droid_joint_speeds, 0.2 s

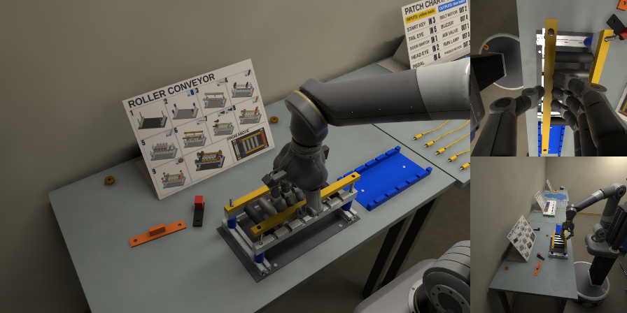R joints -5 -7 13 128 -17 68 -3, 399 117 963, 3 1 -100, 100 2 3, 12, tips 0 -19 175, 30 15 178, 0 15 177, -30 15 178. Torso joints 630. Base. Camera -20 523 1635, 64 -38 -67, -52 -85 -1

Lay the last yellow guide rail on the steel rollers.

[0.00, -0.04, 0.00, 0.05, 0.01, -0.01, 0.00, 1.00, 0.000, 0.000, 0.000, 0.000, 0.000, 0.000, 0.000, 0.000, 0.000, 0.000, 0.000, 0.000, 0.000, 0.000, 0.000, 0.00]
